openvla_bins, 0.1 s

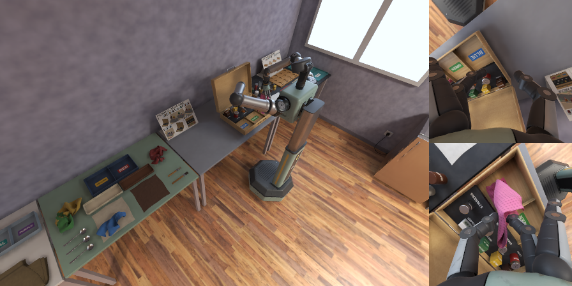R 585 -550 2278, 16 61 77, 24 74 -63, 0, tips 0 -10 146, 23 87 142, 0 6 148, -23 87 141. L 211 -307 1939, 0 58 81, -99 12 -9, 49, tips 0 34 145, 23 -102 129, 0 -33 147, -23 -103 129. Base. Camera 1618, -1 -65 -76

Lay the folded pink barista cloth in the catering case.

131 133 129 128 125 123 0 128 128 128 128 128 128 128 128 128 128 128 128 128 128 128 128 128 128 99 128 128 128 128 128 128 128 128 128 128 128 128 128 128 128
